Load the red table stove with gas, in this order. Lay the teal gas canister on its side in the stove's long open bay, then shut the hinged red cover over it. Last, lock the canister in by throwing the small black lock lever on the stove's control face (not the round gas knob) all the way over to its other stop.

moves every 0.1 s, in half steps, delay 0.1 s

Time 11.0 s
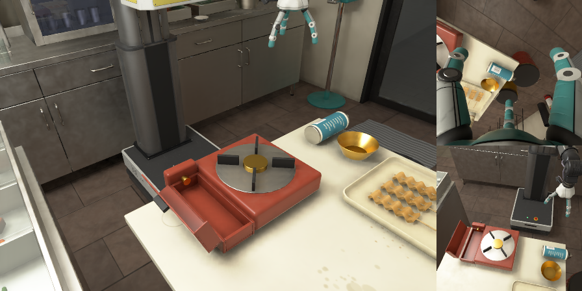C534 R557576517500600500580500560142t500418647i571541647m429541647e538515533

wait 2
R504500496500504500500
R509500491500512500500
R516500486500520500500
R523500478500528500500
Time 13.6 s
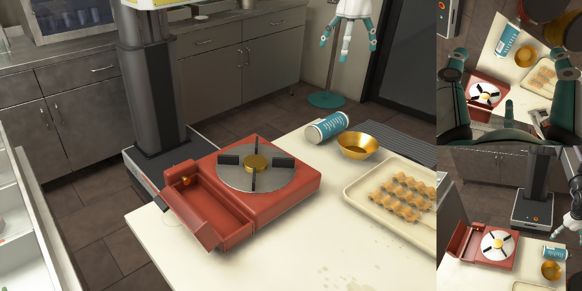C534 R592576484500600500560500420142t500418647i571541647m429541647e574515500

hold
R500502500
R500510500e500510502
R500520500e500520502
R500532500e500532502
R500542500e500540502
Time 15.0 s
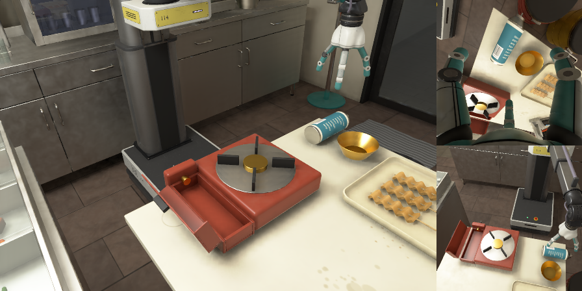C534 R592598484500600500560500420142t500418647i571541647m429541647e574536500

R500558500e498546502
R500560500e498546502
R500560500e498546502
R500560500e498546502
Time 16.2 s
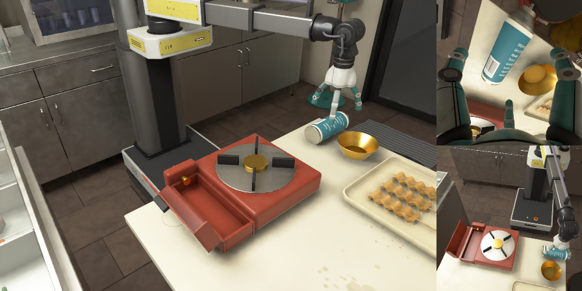C534 R592627484500600500560500420142t500418647i571541647m429541647e574566500

hold
hold
hold
R500506500e500506502
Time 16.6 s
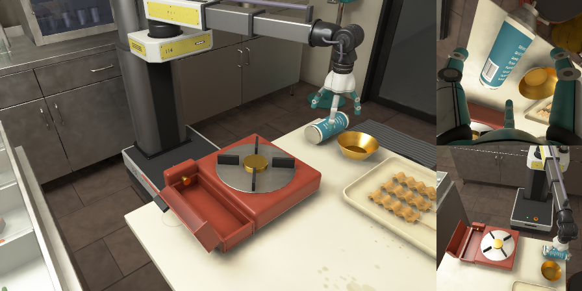C534 R592630484500600500560500420142t500418647i571541647m429541647e574569500

R500522500e500522502
R500540500e500538502
R500552500e500546502
R500554500e500548502
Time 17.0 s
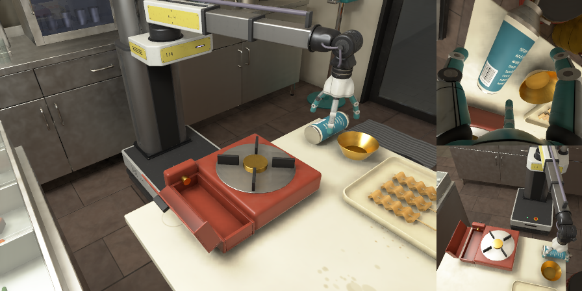C534 R592636484500600500560500420142t500418647i571541647m429541647e574573500

R500548500e500546502
R500536500e500536500
hold
hold
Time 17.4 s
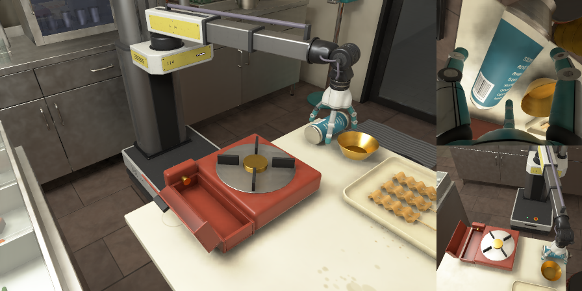C534 R592644484500600500560500420142t500418647i571541647m429541647e574582500

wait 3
Rt500504500i497498500m503498500
Rt500507500i494497500m506497500
Rt500510500i492495500m508495500
Rt500510500i491495500m509495500
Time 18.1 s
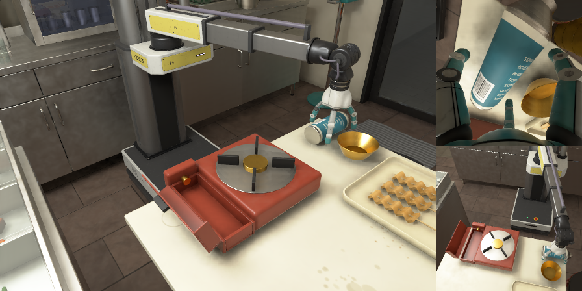C534 R592644484500600500560500420139t500422647i567539647m433539647e574583500

Rt500508500i491495500m509495500
Rt500506500i491495500m509495500
Rt500505500i491495500m509495500
Rt500506500i491495500m509495500
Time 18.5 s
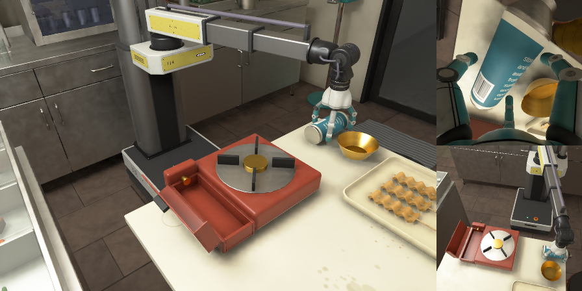C534 R592644484500600500560500420114t500434647i556532647m444532647e574583500

Rt500507500i491495500m509495500
Rt500508500i491495500m509495500
Rt500508500i490494500m510494500
Rt500508500i490494500m510494500
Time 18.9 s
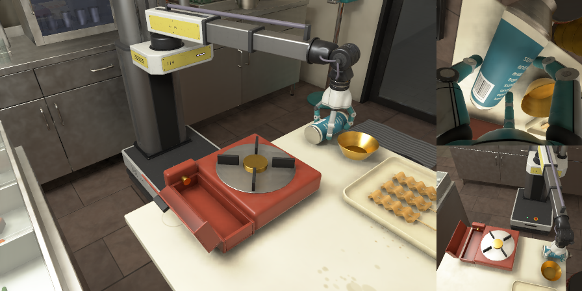C534 R592644484500600500560500420092t500442647i545526647m455526647e574583500

Rt500495500i490494500m510494500
Rt500505499i492495498m507495498
Rt500522497i480487493m520487493
R500500500t500537492i470480485m530481485
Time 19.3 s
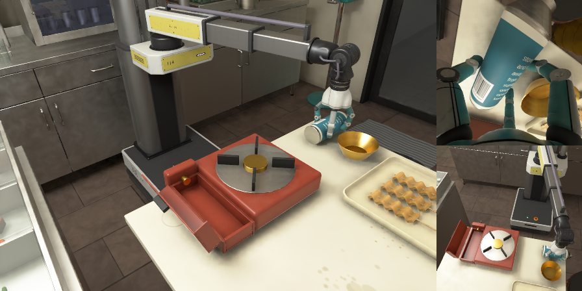C534 R592644484500600500560500420076t500442647i535521647m465521647e574583500

Rt500538492i471478485m530478485
Rt500544487i476475485m524475485
Rt500542489i486474489m514474490
Rt500541490i480478486m520478486
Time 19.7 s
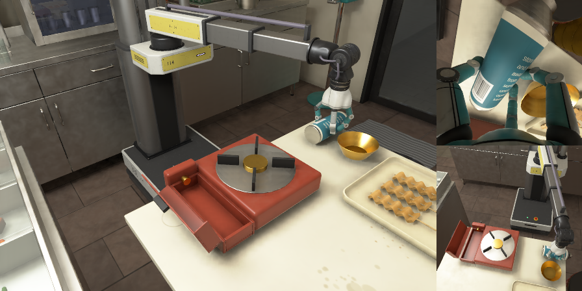C534 R592644484500600500560500420054t500445646i516519642m484519641e574583500

hold
R500496500
R500486500i485478488m514477488e500486500
R500470500i487477488m511477488e500472502
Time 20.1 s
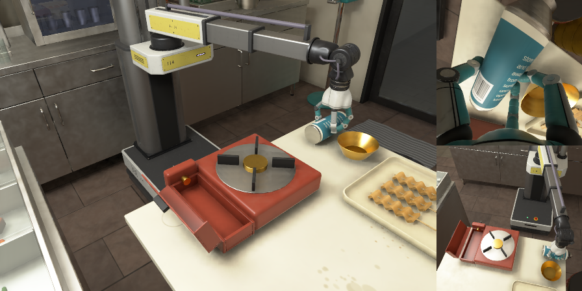C534 R592644484500600500560500420050t500445646i511519641m490520640e574582500

R498456500e498460502
R498442500e498454502
R498436500i488476488m511476489e498452500
R500436500e500454502
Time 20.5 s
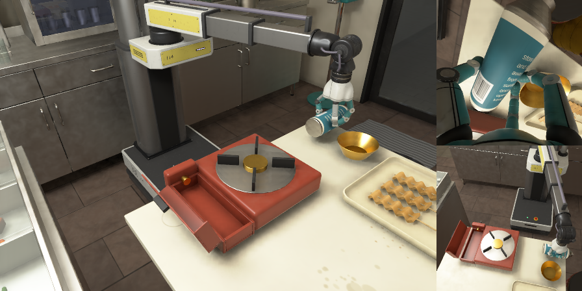C534 R592636484500600500560500420050t500445646i511519641m490519640e574575500

R500440500m510475489e500454502
R500438500e500454502
R500436500i489475489e500454502
R500438500e500454502
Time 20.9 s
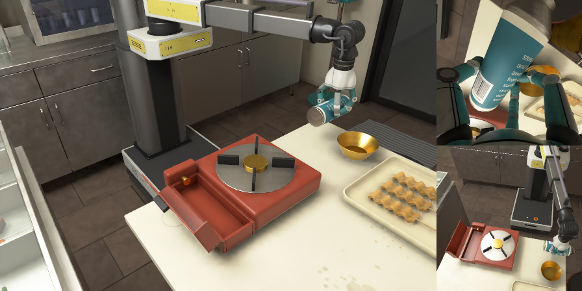C534 R592626484500600500560500420050t500445646i511519641m490519640e574565500

R500438502m509474489e500454502
R500440502e500454502
R500448500e500454500
R500462500i491475489m508474490e500464500
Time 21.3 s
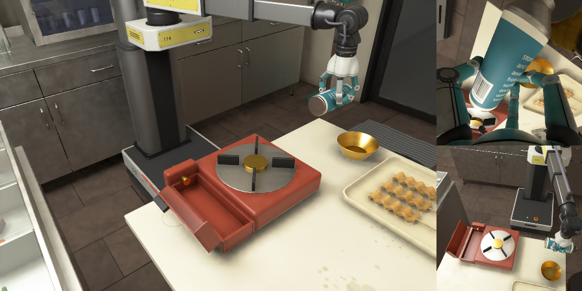C534 R592616484500600500560500420050t500445646i511519641m490519641e574555500

hold
hold
hold
hold
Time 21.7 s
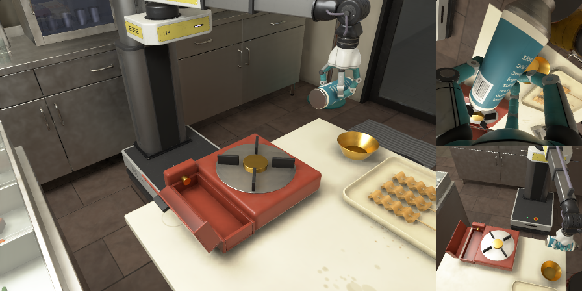C534 R592612484500600500560500420050t500445646i511519641m490519641e574550500

R498498500i492474489m507473489
R498498498
R495498493500498500500
R492500485500494500500i493474489m506473490
R485500472500490500500
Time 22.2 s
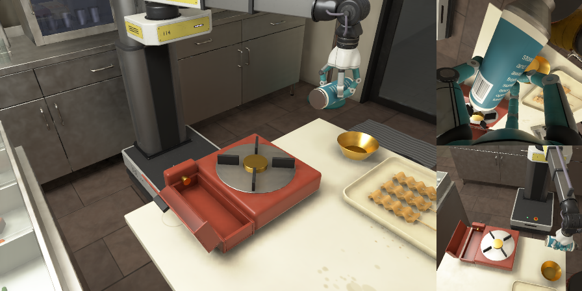C534 R592612483500600500560500420050t500445646i511519641m490519641e573550500

R478500461500484500500
R471500452500480500500i494474490
R462500443500476500500
R455500433500472500500m505473490
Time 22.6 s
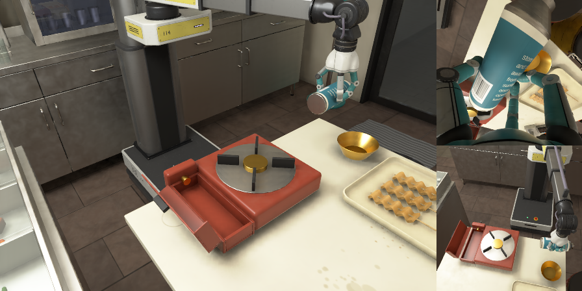C534 R588612476500600500568500427050t500444646i511518641m490519641e570550493

R448500426500468500500
R443500419500464500500i495473491m504473491
R433500412500462500500i485479487m514479487
R428500409500460500500
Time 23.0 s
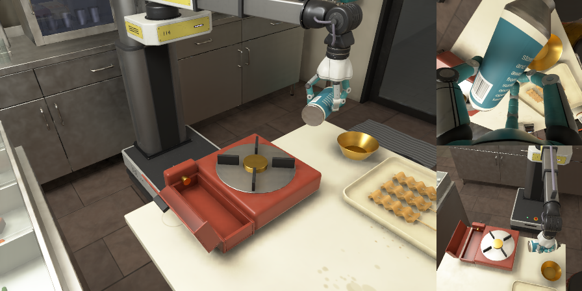C534 R578612461500600500583500444050t500444646i511518641m489518641e561550480

R420500406500458502500
R414500406500456502500
R408500405500456500500
R404500407500454500500
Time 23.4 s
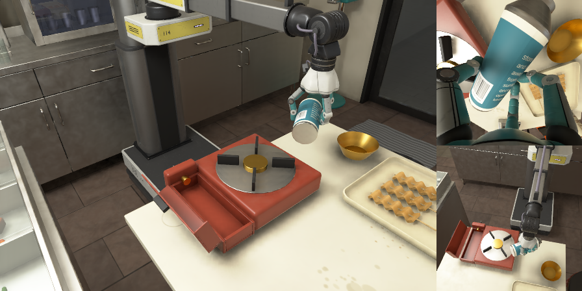C534 R561612441500600500596500471050t500445646i510519641m490519640e547550462

R400500408500454500500
R397500412500454502500
R395500418500456502500
R396500424500458502500
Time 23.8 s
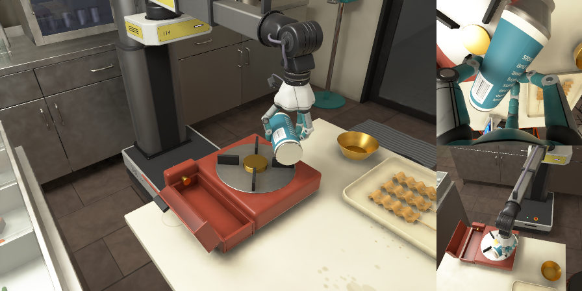C534 R541612422500600500600499503049t500445646i509519641m490519640e529550445

R399500428500460500500
R403500435500460500500
R408500441500464500500
R415500450498468502500
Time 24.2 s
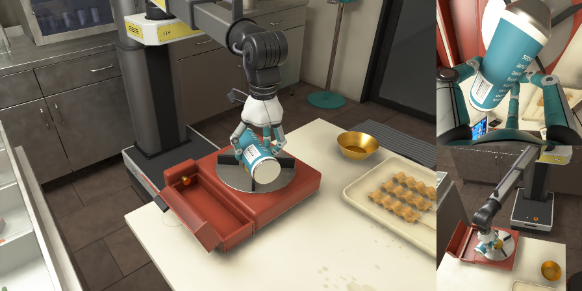C534 R520612407501600501595499532049t500445646i509519640m490519640e511550430

R422500457498472502500i488478488
R432500464500474502500
R443500469500478500500
R456500477500484500500
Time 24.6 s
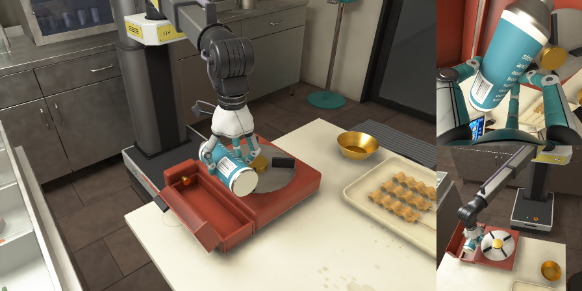C534 R503612398500600500586500552049t500445646i509519640m490519640e496550422

R468500484500490502500
R479500492500494502500
hold
R498498500
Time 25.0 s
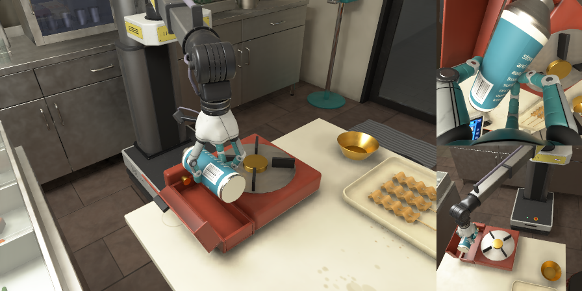C534 R496612394500600500581500559049t500445646i509519640m490519640e490550418

hold
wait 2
R500504500e500508502
R500518500e500520502
R500534500e500534502
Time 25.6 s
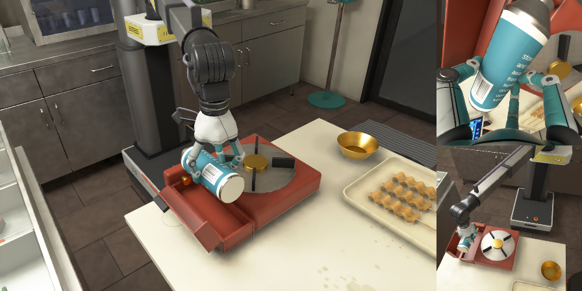C534 R496612394500600500581500559049t500445646i509519640m490519640e490550418

R500550500e500544502
R500556502e500546502
R500556502e500548502
R500558500e500546502
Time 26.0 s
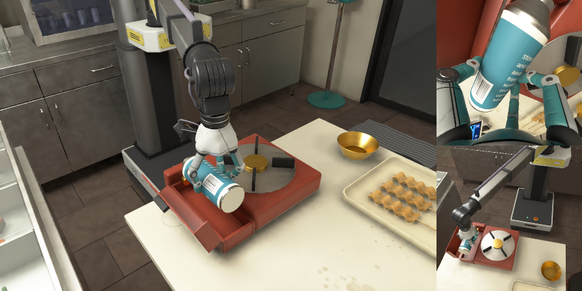C534 R496620394500600500581500559049t500445646i509519640m490519640e490559418

R500556500e500546500
R500556500e500546500
R500556502e500546502
R500550500e500546500
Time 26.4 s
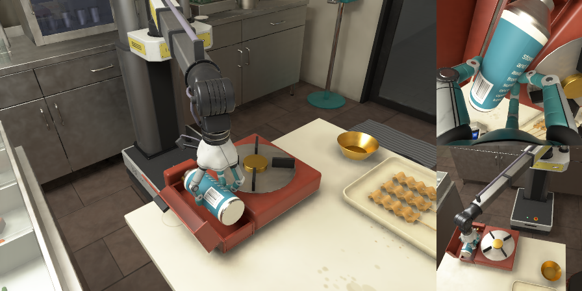C534 R496630394500600500581500559049t500445646i509519640m490519640e490569418

R500538500i489477488m512477488e500540500
hold
hold
R502498502500498500500
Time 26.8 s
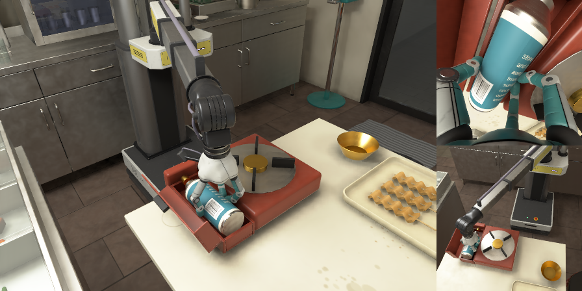C534 R496638394500600500581500559049t500445646i509519640m490519640e490576418

hold
R500500500
R500502500t500532494i489485491m512485491
Rt500511500i497494498m504494498
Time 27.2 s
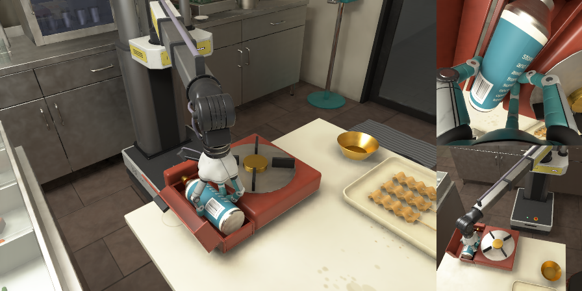C534 R496638394500600500580500560049t500445646i509519640m491519640e490576418

Rt500499500i501500500m499500500
hold
R500500500i502500500m499500500
R500500500t500499500i502501500m498501500
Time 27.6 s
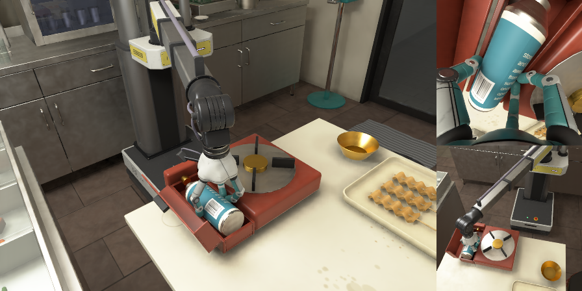C534 R496638394501600500580499560051t500443646i509519640m491519640e490576418

Rt500497500i504502501m496502501
Rt500494500i513504503m486505503
Rt500495500i524506505m475507505
Rt500494500i530510505m469510505
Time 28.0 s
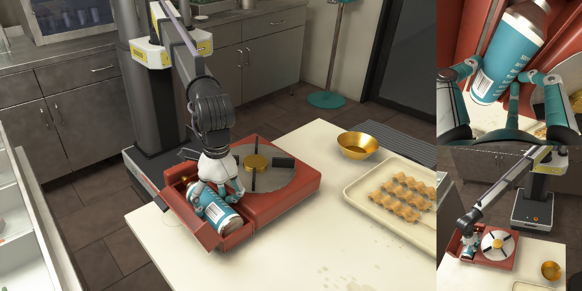C534 R496638394500600500580500560055t500441646i514520641m486520641e490576418

Ri532511503m465510503
Rt500493500i529509500m470510500
Rt500491499i523509498m478510498
Rt500502500i502504500m500504500
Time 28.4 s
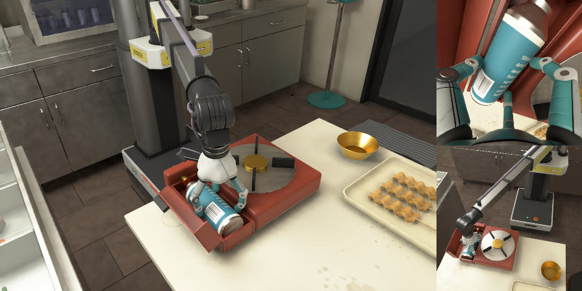C534 R496638394500600500580500560093t500442647i547523646m451523646e490576418

Rt500505500i493503501m507503501
Rm509503501
Rt500499500i493501501m508502501
Rt500501500
